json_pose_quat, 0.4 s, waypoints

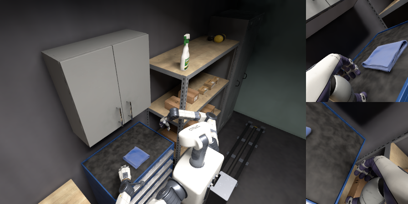R 492 -294 183, -12 -4 -99, 99 -4 -12, 50, tips 15 14 124, 21 79 125, 4 79 125, -13 80 122, -28 82 109. L 465 176 94, 39 -27 -88, -72 50 -48, 40, tips 15 -19 125, 21 -74 126, 4 -74 125, -13 -75 122, -28 -77 109. Base. Camera -165 576 1252, 55 -60 -59, -75 -66 -2
{"right": {"position": [0.492, -0.294, 0.183], "rotation": [0.028, -0.718, -0.693, 0.059], "gripper": 0.050, "thumb": [0.015, 0.014, 0.124], "index": [0.021, 0.079, 0.125], "middle": [0.004, 0.079, 0.125], "ring": [-0.013, 0.080, 0.122], "little": [-0.028, 0.082, 0.109]}, "left": {"position": [0.465, 0.176, 0.094], "rotation": [0.114, -0.449, 0.859, -0.219], "gripper": 0.040, "thumb": [0.015, -0.019, 0.125], "index": [0.021, -0.074, 0.126], "middle": [0.004, -0.074, 0.125], "ring": [-0.013, -0.075, 0.122], "little": [-0.028, -0.077, 0.109]}, "base": [0.000, 0.000, 0.000]}

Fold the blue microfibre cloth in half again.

{"done": true}
